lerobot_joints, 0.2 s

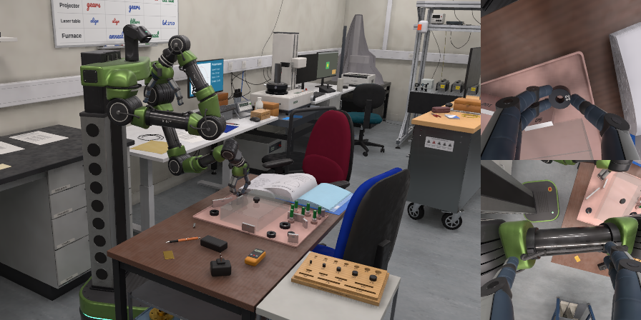R joints 2 78 132 1 110 -1, 252 -230 1261, 0 0 -100, 100 0 0, 126, tips 0 -75 146, 12 74 147, -12 74 147. L joints -28 17 103 -38 -104 -122, 536 50 780, -2 -2 -100, 71 71 -3, 25, tips 0 22 145, 12 -21 146, -12 -20 146. Torso joints 469. Base. Camera 838 -2008 1586, -14 95 -29, 99 15 3
{"right_j1.pos": 2.0, "right_j2.pos": 77.8, "right_j3.pos": 131.8, "right_j4.pos": 1.4, "right_j5.pos": 110.5, "right_j6.pos": -1.0, "right_grip.pos": 100, "right_thumb_x.pos": 0.0, "right_thumb_y.pos": -74.8, "right_thumb_z.pos": 145.6, "right_index_x.pos": 11.5, "right_index_y.pos": 73.6, "right_index_z.pos": 146.7, "right_middle_x.pos": -11.5, "right_middle_y.pos": 73.6, "right_middle_z.pos": 146.7, "left_j1.pos": -27.8, "left_j2.pos": 17.4, "left_j3.pos": 103.3, "left_j4.pos": -37.6, "left_j5.pos": -104.0, "left_j6.pos": -122.0, "left_grip.pos": 20, "left_thumb_x.pos": 0.0, "left_thumb_y.pos": 21.7, "left_thumb_z.pos": 144.7, "left_index_x.pos": 11.5, "left_index_y.pos": -20.8, "left_index_z.pos": 146.4, "left_middle_x.pos": -11.5, "left_middle_y.pos": -20.5, "left_middle_z.pos": 146.2, "t1.pos": 468.7, "forward.pos": 0.0, "left.pos": 0.0, "turn_left.pos": 0.0}

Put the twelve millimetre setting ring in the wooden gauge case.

{"right_j1.pos": 2.0, "right_j2.pos": 77.8, "right_j3.pos": 131.8, "right_j4.pos": 1.4, "right_j5.pos": 110.5, "right_j6.pos": -1.0, "right_grip.pos": 100, "right_thumb_x.pos": 0.0, "right_thumb_y.pos": -74.8, "right_thumb_z.pos": 145.6, "right_index_x.pos": 11.5, "right_index_y.pos": 73.6, "right_index_z.pos": 146.8, "right_middle_x.pos": -11.5, "right_middle_y.pos": 73.6, "right_middle_z.pos": 146.8, "left_j1.pos": -27.8, "left_j2.pos": 17.7, "left_j3.pos": 103.4, "left_j4.pos": -37.7, "left_j5.pos": -104.4, "left_j6.pos": -122.3, "left_grip.pos": 8, "left_thumb_x.pos": 0.0, "left_thumb_y.pos": 6.4, "left_thumb_z.pos": 139.3, "left_index_x.pos": 11.5, "left_index_y.pos": -7.8, "left_index_z.pos": 142.4, "left_middle_x.pos": -11.5, "left_middle_y.pos": -8.6, "left_middle_z.pos": 142.4, "t1.pos": 468.7, "forward.pos": 0.0, "left.pos": 0.0, "turn_left.pos": 0.0}
